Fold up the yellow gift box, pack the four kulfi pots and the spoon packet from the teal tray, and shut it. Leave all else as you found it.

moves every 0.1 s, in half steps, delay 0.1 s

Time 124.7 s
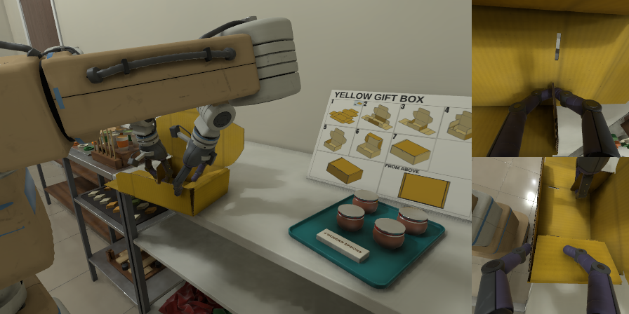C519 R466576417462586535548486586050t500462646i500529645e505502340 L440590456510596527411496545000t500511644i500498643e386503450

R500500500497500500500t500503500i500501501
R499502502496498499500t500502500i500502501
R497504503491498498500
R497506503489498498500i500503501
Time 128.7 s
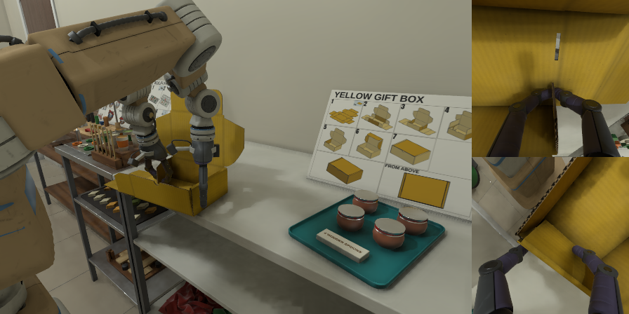C519 R476584416494600495485504599070t500458646i500544646e479492367 L440590456510596527411497545000t500511644i500498643e386503450

R506502508504464495500t500507499i500478498
R505502507505464494500t500513498i500469495e499502502
R505502507505464494500t500522495i500462489e502506501
R505502507505464494500t500517495i500470489e503504500
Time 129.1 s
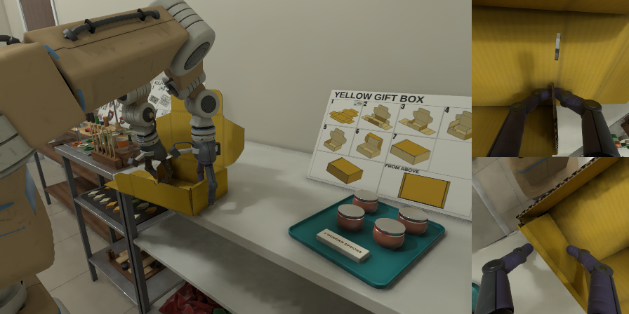C519 R477584418499600496459503591046t500467645i500530645e476491368 L440590456510596527411497545000t500511644i500498643e386503450

R506502505505464494500t500510498i500477493e500500500
R509500502505464494500t500492504i500506503e504502498
R510500504505464494500t500491505i500510504
R509502505505464494500t500494503i500506503
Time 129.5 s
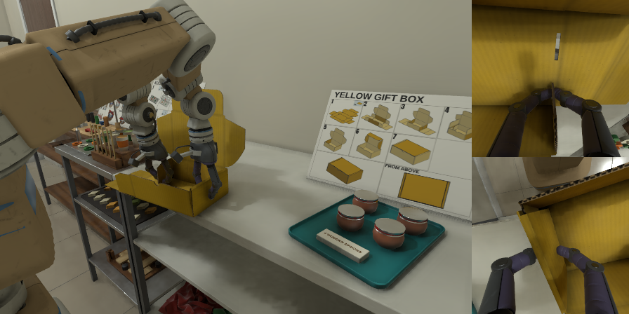C519 R478585420504600500435502576020t500481643i500518644e477492368 L440590455511596527411497545000t500510644i500498643e386503450

R503502508505464494500t500503500i500495500
R501502508504466495500t500511497i500482495
R499506507504476498500t500519493i500471488
R496508507506488502500t500521491i500467483
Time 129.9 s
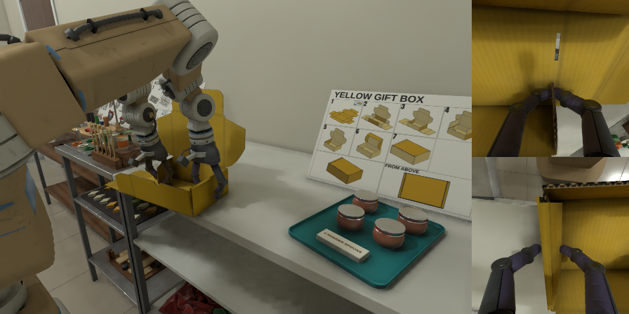C519 R479586421507600505418503557024t500479645i500520646e477491367 L440590455511596527411497545000t500510644i500498643e386503450

R499506502504496501500t500493503i500506502
Rt500491504i500510504
Rt500490505i500513505
Rt500501501i500500502
